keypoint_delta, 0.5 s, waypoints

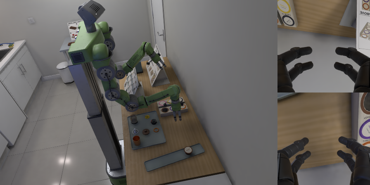R 132 1110 1075, 7 100 0, 9 -1 100, 67, tips 18 -41 146, 18 41 146, -18 41 147, -18 -40 147. L 74 911 1500, 49 86 13, -25 0 97, 46, tips 19 31 131, 18 -31 131, -18 -31 131, -18 31 131. Base. Camera 1203, -9 61 78, 99 15 0

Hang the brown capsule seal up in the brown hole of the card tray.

R517513308490499494520499498t500500500i500500500m500500500r500500500 L500500500i500500500m500500500r500500500 B500500500
